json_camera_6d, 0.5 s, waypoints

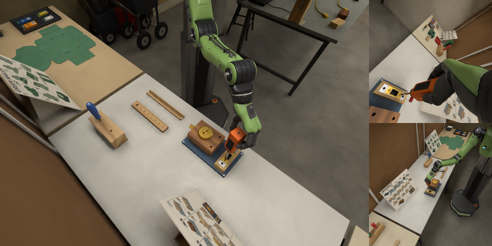R 182 50 637, -27 66 71, 60 68 -41, 36, tips 16 21 124, 21 71 125, 4 71 125, -12 71 121. Base. Camera 806, 1 -54 -84
{"arm": {"position": [0.182, 0.050, 0.637], "rotation": [0.751, -0.318, 0.578, 0.604, 0.684, -0.409], "gripper": 0.036, "thumb": [0.016, 0.021, 0.124], "index": [0.021, 0.071, 0.125], "middle": [0.004, 0.071, 0.125], "ring": [-0.012, 0.071, 0.121]}, "base": [0.000, 0.000, 0.000]}

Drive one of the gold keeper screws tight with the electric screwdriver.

{"arm": {"position": [0.183, 0.051, 0.638], "rotation": [0.751, -0.319, 0.578, 0.605, 0.682, -0.410], "gripper": 0.021, "thumb": [0.016, 0.057, 0.111], "index": [0.020, 0.051, 0.119], "middle": [0.005, 0.061, 0.122], "ring": [-0.012, 0.064, 0.120]}, "base": [0.000, 0.000, -0.001]}
